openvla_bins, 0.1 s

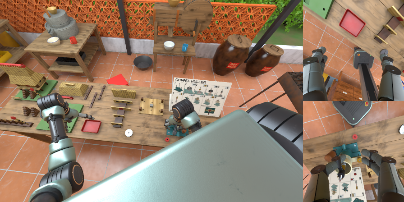R 134 159 713, -1 53 85, -96 -23 14, 37, tips 0 -27 145, 12 27 146, -12 28 146. L -429 132 709, 0 54 84, 90 -37 24, 126, tips 0 75 145, 12 -74 147, -12 -74 147. Base. Head -26 57. Camera 1680, 0 -54 -84

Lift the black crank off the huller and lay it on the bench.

139 117 133 128 125 124 80 128 128 128 128 128 128 128 128 128 128 128 128 128 128 128 255 128 128 128 128 128 128 128 128 128 128 128 128 128 128
